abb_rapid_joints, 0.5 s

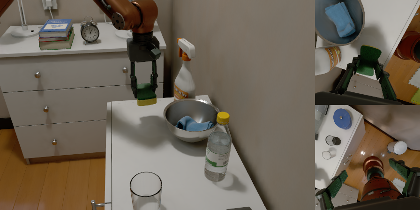R joints 126 44 -87 78 -56 97 -120, 510 6 401, 0 0 -100, 0 -100 0, 138. L joints 28 129 -52 115 119 -56 -39, 340 655 136, 0 0 -100, -62 -79 0, 46. Torso joints 343. Camera 909 -11 656, -51 66 -55, 79 61 0
T_ROB_R: MoveAbsJ [126.1,43.9,-86.9,77.8,-56.2,96.8,-119.5], vmax, fine, tool0;
T_ROB_R: g_MoveTo 138.0;
T_ROB_L: MoveAbsJ [28.3,129.1,-52.2,115.2,118.7,-56.1,-39.0], vmax, fine, tool0;
T_ROB_L: g_MoveTo 46.0;
Set_torso [342.9];

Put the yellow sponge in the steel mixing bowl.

T_ROB_L: MoveAbsJ [28.3,110.2,-35.4,100.7,107.6,-75.1,-9.4], vmax, fine, tool0;
T_ROB_L: g_MoveTo 44.1;
